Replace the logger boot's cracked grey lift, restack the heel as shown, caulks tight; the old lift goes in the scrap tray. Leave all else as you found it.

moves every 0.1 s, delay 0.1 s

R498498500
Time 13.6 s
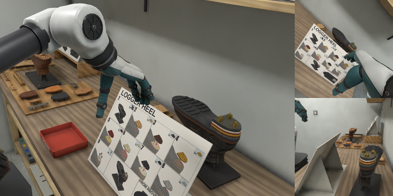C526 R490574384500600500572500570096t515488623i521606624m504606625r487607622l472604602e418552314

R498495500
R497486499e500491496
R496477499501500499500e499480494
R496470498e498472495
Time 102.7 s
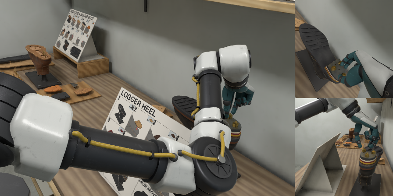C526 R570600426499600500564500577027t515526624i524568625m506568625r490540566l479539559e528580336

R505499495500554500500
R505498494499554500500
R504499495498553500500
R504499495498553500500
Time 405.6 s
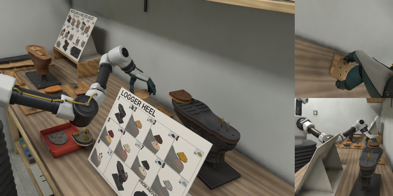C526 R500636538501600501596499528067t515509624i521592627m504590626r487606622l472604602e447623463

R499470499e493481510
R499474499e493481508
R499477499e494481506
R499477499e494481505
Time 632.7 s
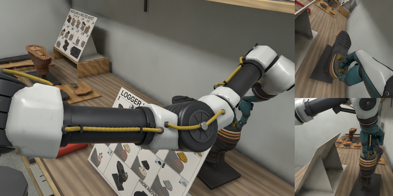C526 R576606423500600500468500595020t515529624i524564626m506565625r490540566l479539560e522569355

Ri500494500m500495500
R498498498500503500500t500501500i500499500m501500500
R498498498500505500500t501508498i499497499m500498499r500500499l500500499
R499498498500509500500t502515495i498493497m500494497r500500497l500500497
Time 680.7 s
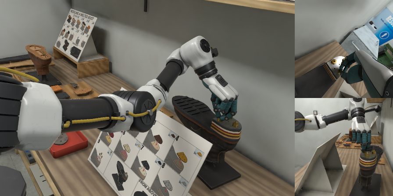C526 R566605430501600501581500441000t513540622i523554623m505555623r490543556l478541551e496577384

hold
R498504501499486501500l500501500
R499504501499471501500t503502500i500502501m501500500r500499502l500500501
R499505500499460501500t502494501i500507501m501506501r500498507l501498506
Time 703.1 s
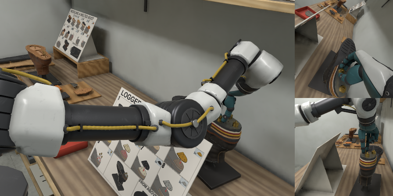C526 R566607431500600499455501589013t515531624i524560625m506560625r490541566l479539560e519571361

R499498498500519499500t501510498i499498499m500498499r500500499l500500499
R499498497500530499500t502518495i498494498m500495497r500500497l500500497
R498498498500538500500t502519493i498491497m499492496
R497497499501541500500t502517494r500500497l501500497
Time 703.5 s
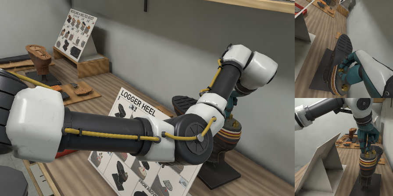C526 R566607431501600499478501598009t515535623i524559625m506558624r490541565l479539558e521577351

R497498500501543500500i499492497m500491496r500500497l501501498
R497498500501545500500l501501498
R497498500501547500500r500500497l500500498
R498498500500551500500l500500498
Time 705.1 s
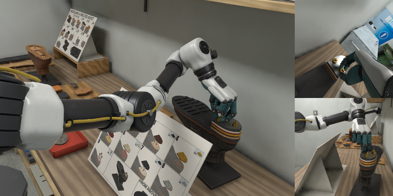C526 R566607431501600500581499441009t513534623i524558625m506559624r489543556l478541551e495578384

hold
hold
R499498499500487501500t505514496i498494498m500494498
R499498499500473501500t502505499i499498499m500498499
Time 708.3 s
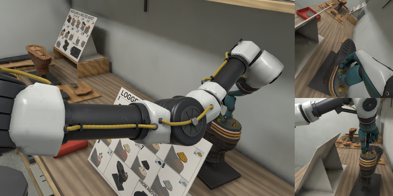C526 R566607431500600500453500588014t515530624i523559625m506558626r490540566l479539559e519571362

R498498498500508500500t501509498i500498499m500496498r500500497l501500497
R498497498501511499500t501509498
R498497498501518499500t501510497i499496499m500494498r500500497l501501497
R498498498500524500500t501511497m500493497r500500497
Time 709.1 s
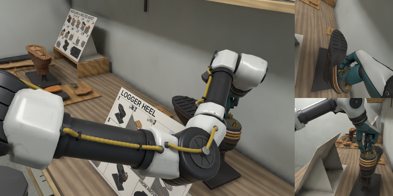C526 R566607431501600499504501600010t513534623i524558624m507559625r490540560l479540554e523580343

R499498499501542500500t506517494i498492497r500501497l500501498
R499498499500542500500t507516494m499487494
R499498499500542500500t508516494l500501499
R499498499499542500500t510517494r500501499l500501499
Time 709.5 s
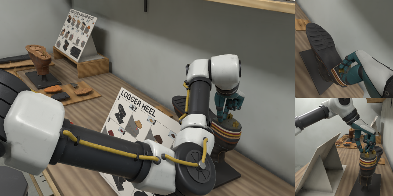C526 R566607430500600500559500581009t511535623i524558625m507559626r490542557l478541552e520587342

R499498499499542500500
R498498500500542500500
R497498500500542500500t511517494i498491497m499493497
R497498501500541500500t512517494i498490497m500497499
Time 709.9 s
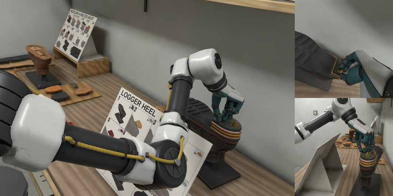C526 R566607430500600501594500535006t511535623i524559625m506552623r490543556l478542551e509593357

R497498502499536500500t512517494i498489496m500501501
R497498503499529500500
R497498503500518500500t514514495m500499499
R498498503500507500500
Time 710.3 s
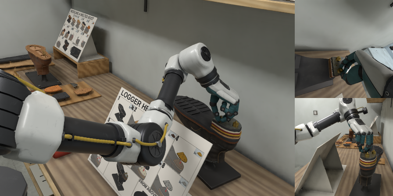C526 R566607429500600500599500485002t509537622i524559625m506550622r490543556l478542551e500590371

hold
hold
Rt512510497i498491497
Rt504503499i499497499m500499500
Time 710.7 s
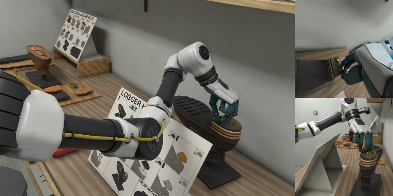C526 R566607429501600500598499478002t510537622i524559625m506550622r490543556l478542551e499589373

Rt500499500i500501500m500501500
Rt500497500i500503500m500504500
R498498503t501495500i500505500m500506500
Rt505481501i501517500m500523502r500500503l500498504
Rt506478501i500517500m500529502r500499504l500499503
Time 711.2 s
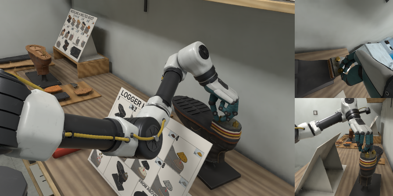C526 R566606430501600500598499478008t508534622i524562625m506553621r490543556l478542551e499589373

Rt505486502i499511500m500529502r500498507l501498506
Rm500509501r500499504l501500503
Rm500499501r500500504l500500503
Rr500500502l500500502
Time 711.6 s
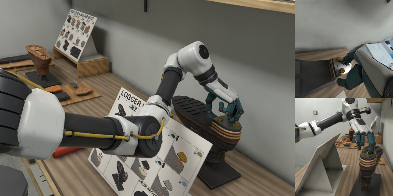C526 R566607431500600500598500479049t514515624i524577625m506581624r490541562l479540556e499589374

Rm500497501r500500502
Rm500498501r500500502
R498494499r500500502l500500501
R498489499r500499501
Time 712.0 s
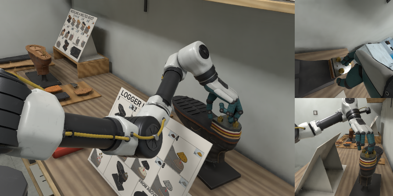C526 R566606431500600500598500479047t515516625i524577625m506578625r490541565l478540558e499589374

R498484499
R498483499500499500500l501499501
R497486498500495500500m500501500
R497490495500488500500
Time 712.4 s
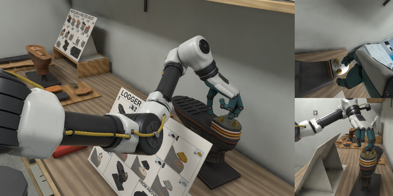C526 R565602431500600500598500479046t515516625i524577625m506577626r490540566l478539559e499587375

R496491489500478500500
R494488484500469500500
R492486483501464500500
R491486484501464500500
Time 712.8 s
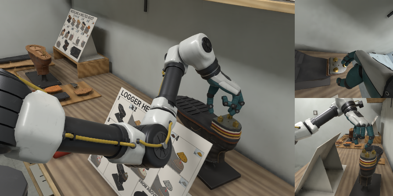C526 R564598427500600500600500507047t515516625i524577625m506578626r490540566l479539560e506591364

R492489488500472501500
R494492492500481501500
R496495497500491501500
hold
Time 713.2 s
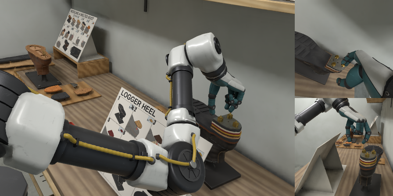C526 R562595422500600500589500546047t515516625i523577625m506578626r490540566l479539560e518588345

hold
R499498500500500500500
hold
R498497498t500489500i500512500m500511500
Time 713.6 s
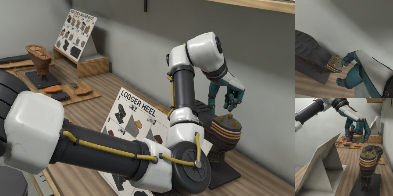C526 R562594422500600500588500548047t515516625i523577625m506578626r490540566l479539560e519587343

R495495497t500482500i500519500m500518500
R489492494i500516500
R483488492
R480484490
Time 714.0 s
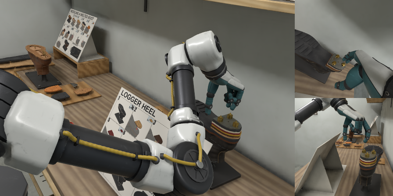C526 R560593421500600500588500548078t515501625i524594626m506594626r490540566l479539560e520586341

R479482489
R482484490
R487489493
R492493496
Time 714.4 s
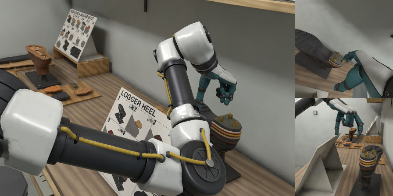C526 R552587417501600500588499548083t515497625i524596625m506596626r490540566l479539560e524581336

hold
hold
hold
hold
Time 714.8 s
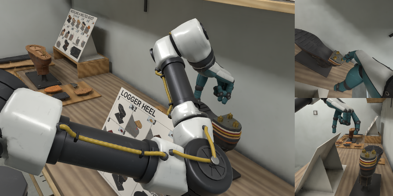C526 R551586415500600500588500548083t515497625i524596625m506596626r490540566l479539560e525579334

hold
R499498502
R499498503
hold
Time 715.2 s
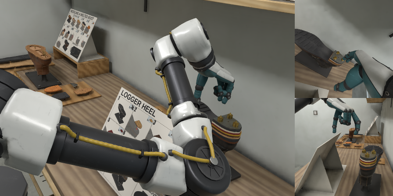C526 R551586416500600500588500548083t515497625i524596625m506596626r490540566l479539560e525580335

hold
hold
hold
hold
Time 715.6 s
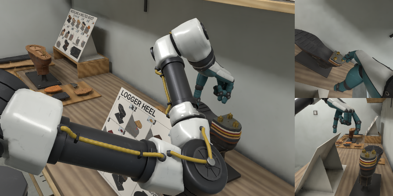C526 R551586416500600500588500548083t515497625i524596625m506596626r490540566l479539560e524581336

hold
hold
hold
hold
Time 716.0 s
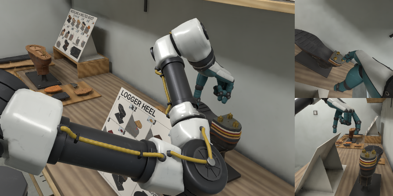C526 R551586416500600500588500548083t515497625i524596625m506596626r490540566l479539560e524581336

done
